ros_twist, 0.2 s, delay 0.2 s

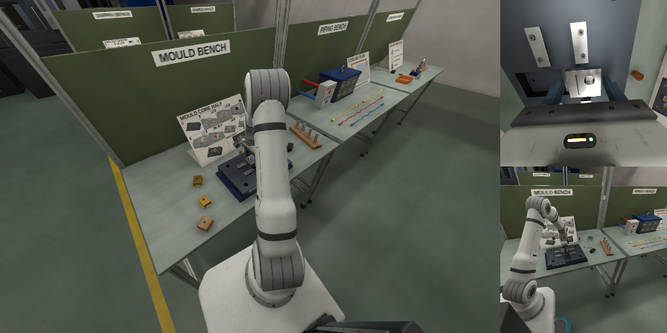R 564 -210 73, 0 0 -100, 99 17 0, 74. Base. Head -29 47. Camera -6 112 714, 60 -33 -73, -48 -88 0

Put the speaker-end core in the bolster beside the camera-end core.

twist: {linear: {x: 0.002, y: -0.001, z: 0.142}, angular: {x: 0.00, y: 0.00, z: 0.00}}
gripper: {position: 0.074}
cmd_vel: {linear: {x: 0.000, y: 0.000}, angular: {z: 0.00}}
head: {pan: 0.00, tilt: 0.00}
